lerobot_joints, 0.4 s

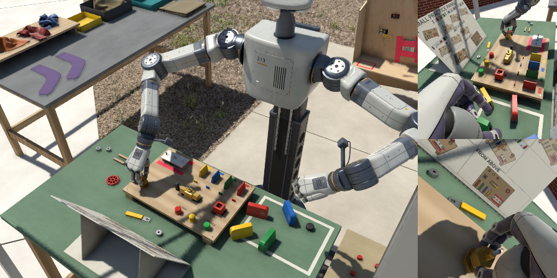R joints 59 56 -77 95 46 -49 45, 605 -296 917, 0 -1 -100, 100 9 0, 20, tips 14 29 124, 24 66 126, 6 64 125, -10 42 57, -22 41 51. L joints 62 73 -59 95 124 -74 -24, 469 301 1100, -38 -32 -87, -65 76 0, 14, tips 15 -26 125, 15 -67 126, 7 -43 74, -10 -40 66, -21 -39 59. Torso joints 788. Base. Camera 1294 532 2013, -61 -44 -65, -57 82 -3
{"right_j1.pos": 58.6, "right_j2.pos": 56.3, "right_j3.pos": -77.2, "right_j4.pos": 94.6, "right_j5.pos": 45.6, "right_j6.pos": -49.2, "right_j7.pos": 45.2, "right_grip.pos": 21, "right_thumb_x.pos": 14.1, "right_thumb_y.pos": 29.4, "right_thumb_z.pos": 124.1, "right_index_x.pos": 24.1, "right_index_y.pos": 65.6, "right_index_z.pos": 125.5, "right_middle_x.pos": 6.4, "right_middle_y.pos": 64.1, "right_middle_z.pos": 124.6, "right_ring_x.pos": -9.9, "right_ring_y.pos": 41.5, "right_ring_z.pos": 56.9, "right_little_x.pos": -21.9, "right_little_y.pos": 41.2, "right_little_z.pos": 51.4, "left_j1.pos": 61.6, "left_j2.pos": 72.5, "left_j3.pos": -59.3, "left_j4.pos": 95.4, "left_j5.pos": 124.0, "left_j6.pos": -73.7, "left_j7.pos": -23.9, "left_grip.pos": 14, "left_thumb_x.pos": 15.2, "left_thumb_y.pos": -26.5, "left_thumb_z.pos": 124.8, "left_index_x.pos": 15.2, "left_index_y.pos": -66.9, "left_index_z.pos": 125.5, "left_middle_x.pos": 6.5, "left_middle_y.pos": -43.3, "left_middle_z.pos": 73.9, "left_ring_x.pos": -10.3, "left_ring_y.pos": -40.0, "left_ring_z.pos": 65.9, "left_little_x.pos": -21.2, "left_little_y.pos": -39.1, "left_little_z.pos": 59.4, "t1.pos": 788.3, "forward.pos": 0.0, "left.pos": 0.0, "turn_left.pos": 0.0}

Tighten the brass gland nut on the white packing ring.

{"right_j1.pos": 55.2, "right_j2.pos": 44.0, "right_j3.pos": -70.9, "right_j4.pos": 92.5, "right_j5.pos": 28.3, "right_j6.pos": -84.8, "right_j7.pos": 91.1, "right_grip.pos": 6, "right_thumb_x.pos": 17.6, "right_thumb_y.pos": 44.0, "right_thumb_z.pos": 120.1, "right_index_x.pos": 22.6, "right_index_y.pos": 57.6, "right_index_z.pos": 123.3, "right_middle_x.pos": 6.2, "right_middle_y.pos": 59.5, "right_middle_z.pos": 122.8, "right_ring_x.pos": -10.0, "right_ring_y.pos": 42.3, "right_ring_z.pos": 55.8, "right_little_x.pos": -21.5, "right_little_y.pos": 41.1, "right_little_z.pos": 51.4, "left_j1.pos": 61.7, "left_j2.pos": 72.2, "left_j3.pos": -59.3, "left_j4.pos": 95.0, "left_j5.pos": 123.9, "left_j6.pos": -73.9, "left_j7.pos": -23.9, "left_grip.pos": 14, "left_thumb_x.pos": 15.0, "left_thumb_y.pos": -26.3, "left_thumb_z.pos": 124.7, "left_index_x.pos": 15.1, "left_index_y.pos": -66.8, "left_index_z.pos": 125.5, "left_middle_x.pos": 5.7, "left_middle_y.pos": -43.5, "left_middle_z.pos": 73.5, "left_ring_x.pos": -10.4, "left_ring_y.pos": -39.9, "left_ring_z.pos": 65.9, "left_little_x.pos": -21.5, "left_little_y.pos": -39.1, "left_little_z.pos": 59.5, "t1.pos": 788.0, "forward.pos": 0.0, "left.pos": 0.2, "turn_left.pos": 0.0}
